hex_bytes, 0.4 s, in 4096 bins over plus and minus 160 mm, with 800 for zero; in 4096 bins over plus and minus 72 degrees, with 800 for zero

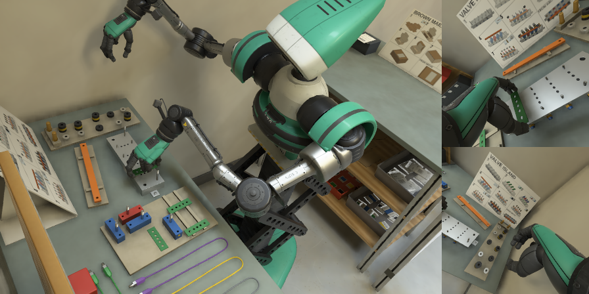R -230 678 1099, 0 100 -1, -81 -1 -59, 30, tips 15 24 124, 24 69 125, 6 69 125, -10 40 66, -21 39 59. L -98 895 812, 0 100 1, 80 -1 60, 77, tips 15 -1 125, 24 -92 126, 6 -92 125, -10 -41 59, -21 -41 53. Base. Camera 1801, 11 68 72, 99 -16 0

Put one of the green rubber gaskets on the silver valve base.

800800800800800800AFC8008008008008008008008008008008008008008008007FF7EE82E80D7FD8005B0800800800800800800800800800800800800800800800800800800
